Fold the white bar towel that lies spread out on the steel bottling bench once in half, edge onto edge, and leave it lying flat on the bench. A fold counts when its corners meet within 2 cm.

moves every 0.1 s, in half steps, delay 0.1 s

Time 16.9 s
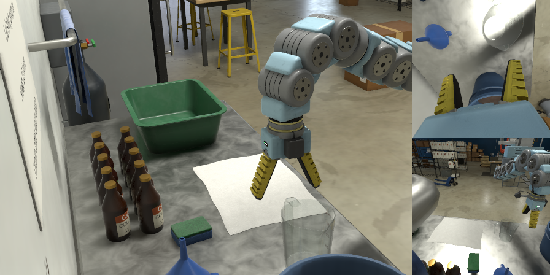C525 R532634470500600500596500527092e577577503

hold
R500496500
R500488500e500488500
R500476500e500476500
R500466500e500466500
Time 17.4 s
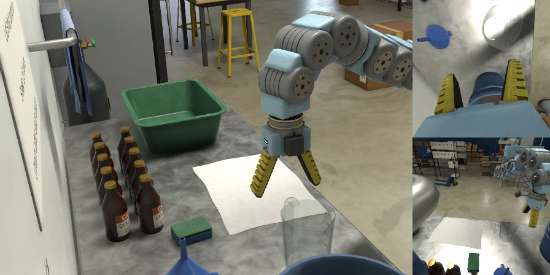C525 R532631470500600500596500527092e577574503

R500456500e500458500
R500448500e499450498
R500454500e499454498
R500462500e500462500
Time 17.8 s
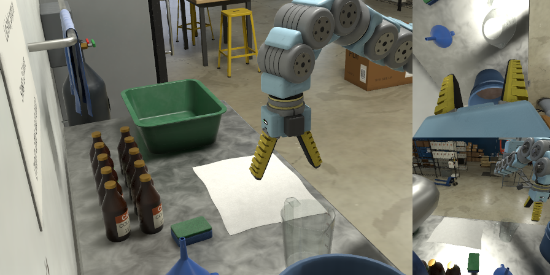C525 R532621470500600500596500527092e577564503

R500464500e500464500
R499464498e500464500
R499462498e500462500
R500456500e500456500
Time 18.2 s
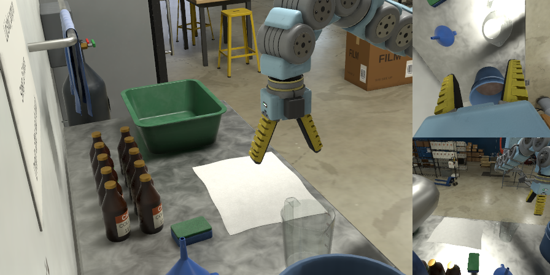C525 R532612470500600500596500527092e577556503

R500456500e500456500
R500456500e500456500
R500456500e500456500
R500458500e500458500
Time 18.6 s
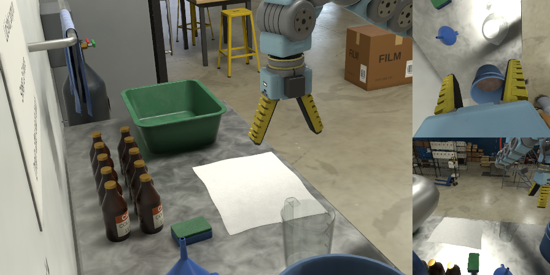C525 R532602470500600500596500527092e577546503

R500460500e500460500
R500462500e500462500
R500462500e500462500
R500468500e500466500
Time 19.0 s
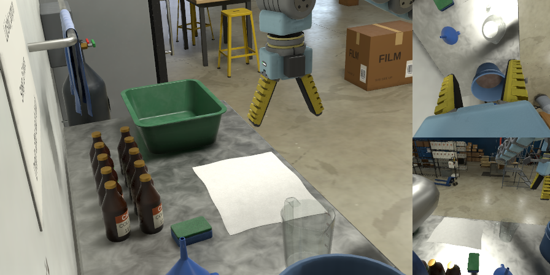C525 R532593470500600500596500527092e577537503

R500476500e501472502
R500486500
hold
hold
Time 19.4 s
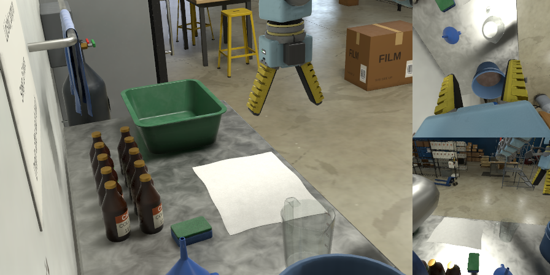C525 R532590470500600500596500527092e577533503

hold
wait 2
B502500501
B508500506
B518500512
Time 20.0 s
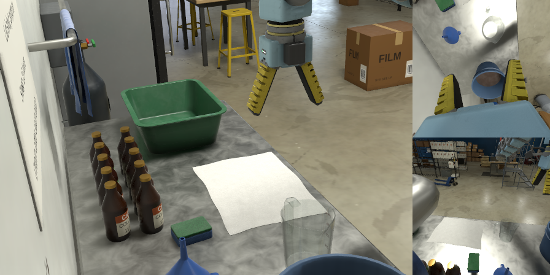C525 R532590470500600500596500528092e577533504

B528501518
B536501524
B543499530
B550498534
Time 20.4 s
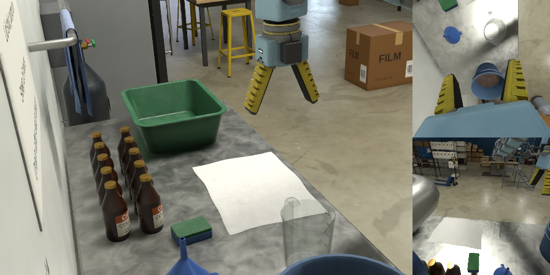C525 R530590473500600500594500534092e572533509

B557497537
B561495540
B563493543
B565490544
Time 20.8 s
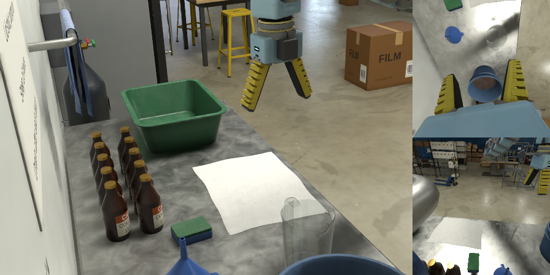C525 R528590478500600500589500545092e566533521

B566488544
B565487543
B561484542
B556483540
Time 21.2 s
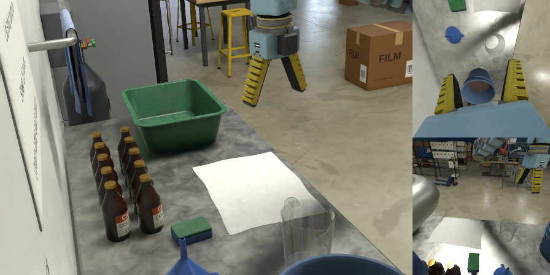C525 R529590487500600500582500558092e561533533

B551484536
B545484532
B538485528
B530487523
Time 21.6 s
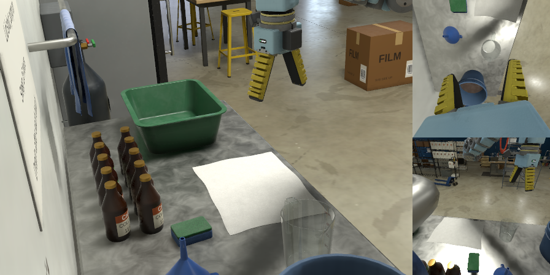C525 R532590493500600500576500565092e559533543

B522490516
B514494510
B506497505
hold
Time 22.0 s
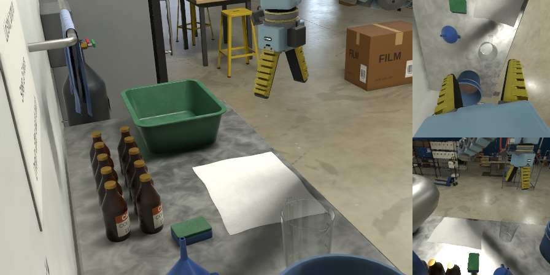C525 R533590496500600500573500569092e559533546

hold
hold
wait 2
R498500501
R497504503
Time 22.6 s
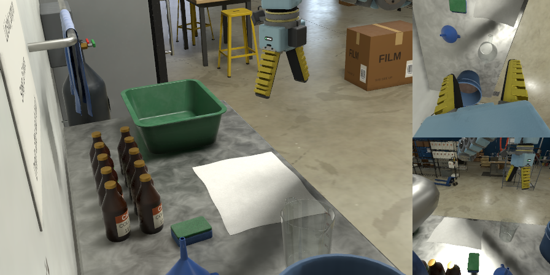C525 R534590496500600500573500569092e559533546

R491510505
R486514508500502500500
R482518509e490520507
R479524512498504501500e487528512
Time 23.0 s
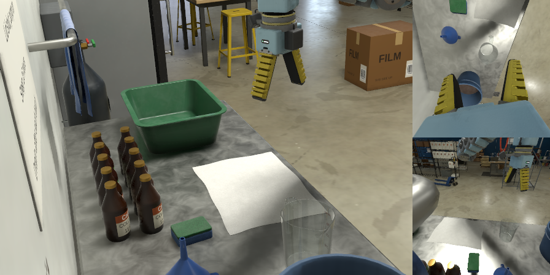C525 R531592498500600500573500568092e557535547

R475528515e485530513
R469532521498504501500e482532518
R465536522498504501500e481534520
R462542527500506500500
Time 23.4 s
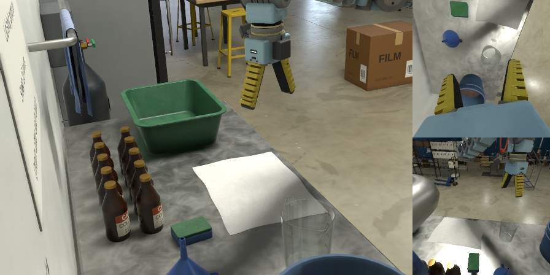C525 R525599501500600499575501566092e553542551

R463546529498506501500
R459548532498506501500
R458552535496506501500
R457552539497508503500
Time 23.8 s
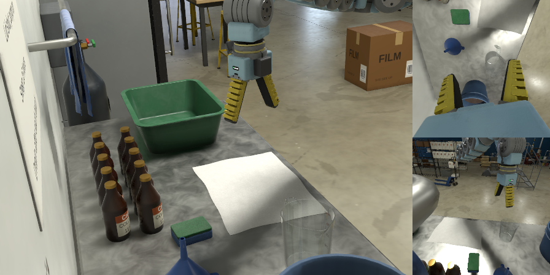C525 R516610508501600498578501563092e548549557

R459556545499508502500
R459560545496508501500
R460564551498508501500
R463564554499510502500
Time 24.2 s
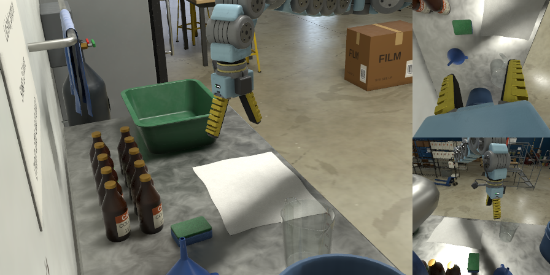C525 R506625520500600497582502557092e544558565

R463564554499510502500
R469566559499510502500
R471564558499510502500
R474566562498510501500
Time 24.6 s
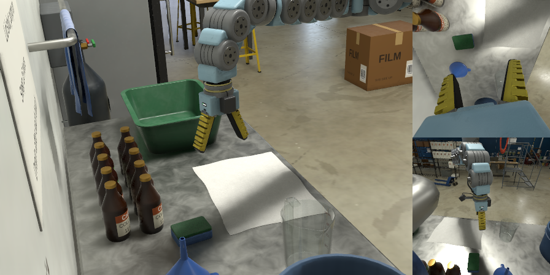C525 R500638531499600496586503551092e540566574

R480566560498510501500e525648516
R484566561499510502500e541664507
R486584581501516502500e540656516
R486604612504522499500e538640531
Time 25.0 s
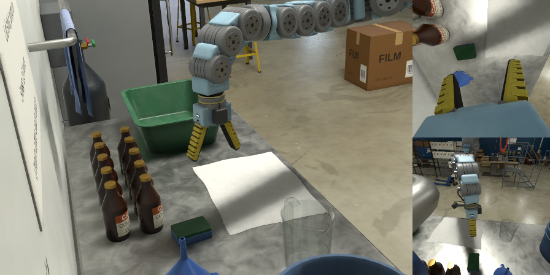C525 R496647538498600495587505549092e542582578

R492604610503522497500
R497590592504518499500
R502564566502510501500
R502548549502508501500
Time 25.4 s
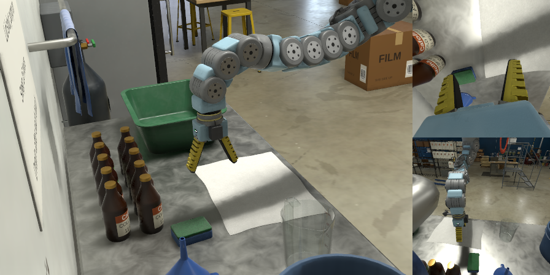C525 R494666558499600497593502537092e547601585

R506548550504508499500
R504542545502508499500
R509540539502508499500e515528517
R508536537502506499500
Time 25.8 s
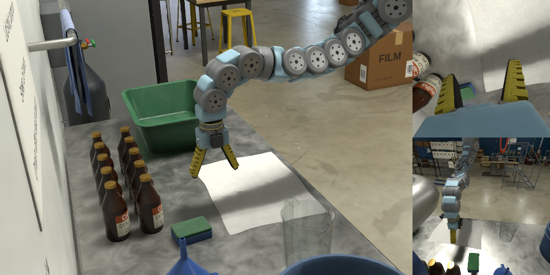C525 R496676568500600498595501531092e550609589

R505528532502504499500
R509526524502504499500
R508522521500504500500
R507516517500504500500
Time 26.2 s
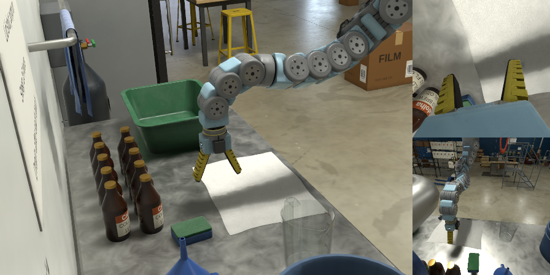C525 R498683575500600499596500528092e553614591

R502510514
R502506506
hold
hold
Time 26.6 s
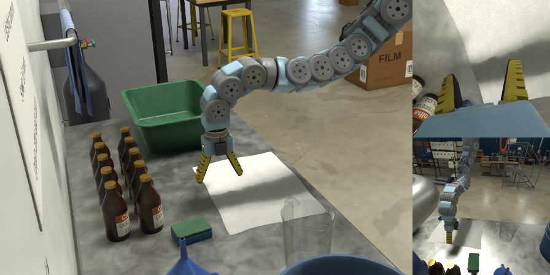C525 R498684577500600500596500526092e554615591

R500520500502500499476
R498540501502500499460
R496544501500500500460
R494540500499500502461
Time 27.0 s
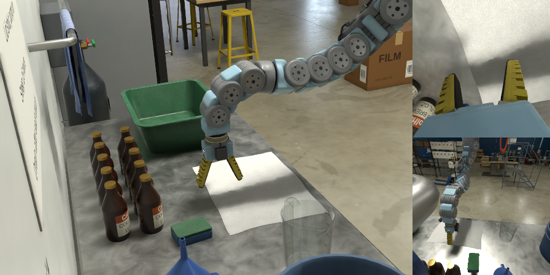C525 R498690577501600501596499527075e551617593

R499534496
R501526498
R500514500
R500504500500500500500
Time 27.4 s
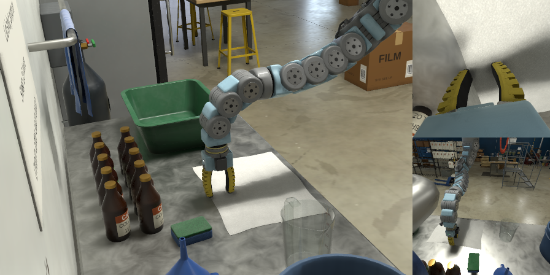C525 R497697577500600500596500527044e551619594

hold
hold
hold
hold
R502504501
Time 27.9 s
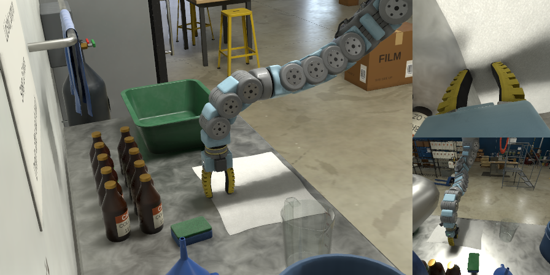C525 R497697577500600500596500527044e550619594

R502508501
R502510499
R502500499
hold
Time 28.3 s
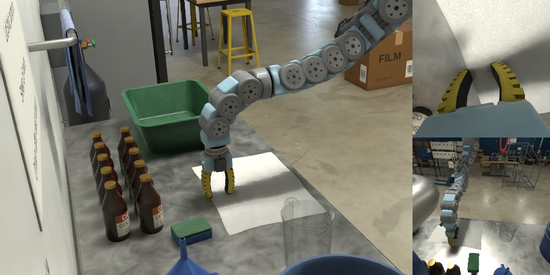C525 R497697577500600500596500527044e550619594

hold
hold
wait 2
R504502501
R513502502
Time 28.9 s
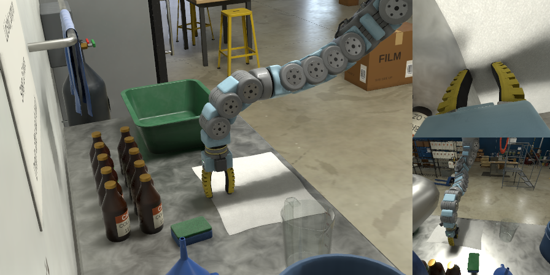C525 R497697577500600500596500527044e551619594

R520504505500500500490
R523506506500500500490
R521506509500500500490
R516506506502500499490
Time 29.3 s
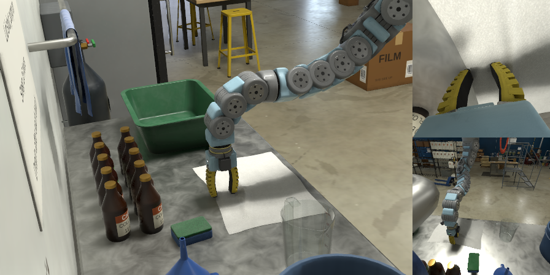C525 R501697578500600500596500527036e557623591

R509508502502500499490
R502506501501500498490
R502506501499500498490
R501506502500500500490
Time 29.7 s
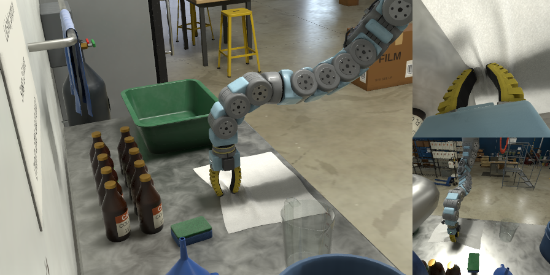C525 R503697578500600500596500526022e558623591

R502504499500500500490
R500504500500500500491
R500504500500500500494
R500502500500500500494
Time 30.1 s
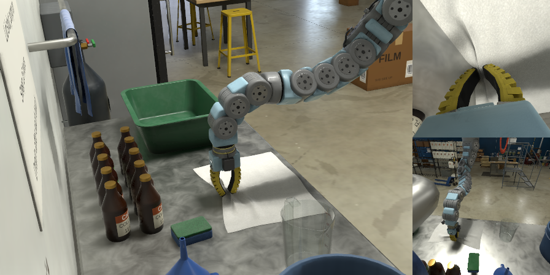C525 R503698578501600500596499527005e558623591

hold
R498502501
hold
hold
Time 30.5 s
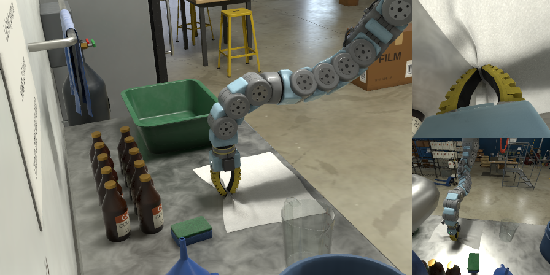C525 R503698578501600500596499527004e558623591

R500500500501500502490
hold
hold
hold
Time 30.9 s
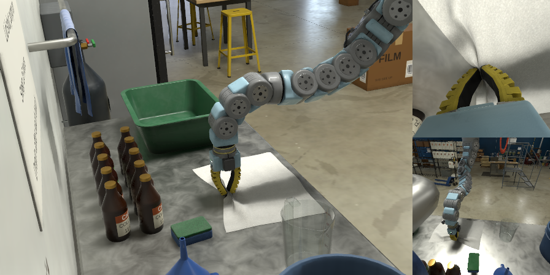C525 R503697578500600500596500527001e558624591

R502498499
R511470503
R525438507
R536430510
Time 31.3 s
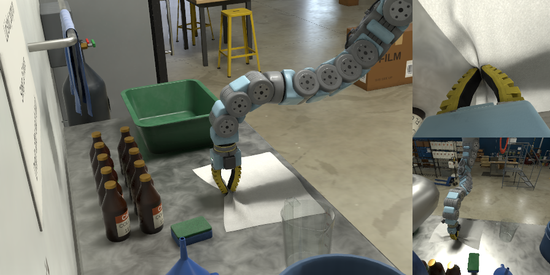C525 R505692579499600500596501527001e563622586

R546436514
R556446515
R563452517e552478456
R550466515e537478469
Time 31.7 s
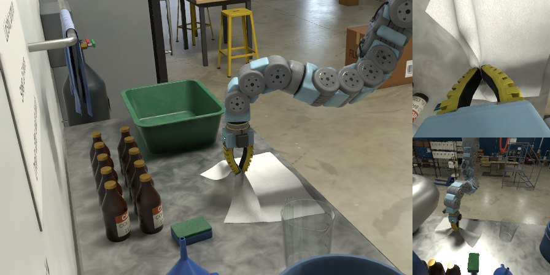C525 R517679582499600499596502527001e575619576

R523488506
R501496502
hold
hold
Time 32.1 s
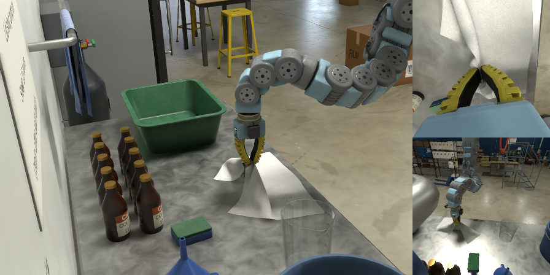C525 R521676583500600500596500527001e577618575

hold
hold
hold
hold
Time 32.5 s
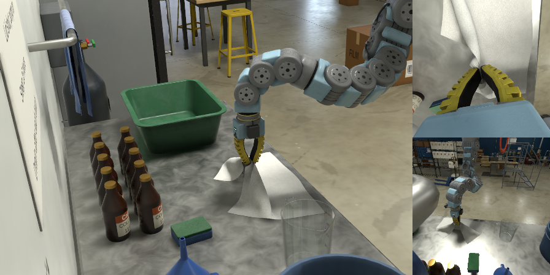C525 R521676583500600500596500527001e577618575

hold
hold
hold
hold
hold
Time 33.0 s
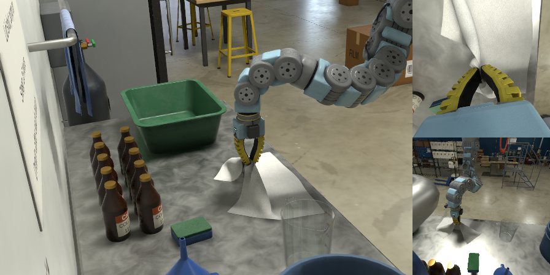C525 R521676583500600500596500527001e577618575

hold
hold
hold
hold
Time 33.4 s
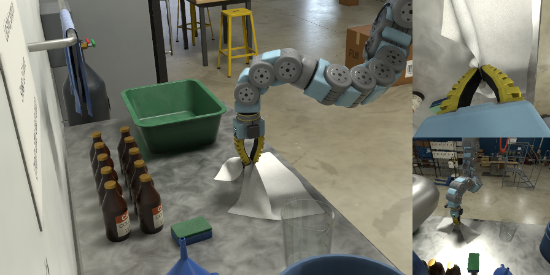C525 R521676583500600500596500527001e577618575

hold
hold
hold
hold
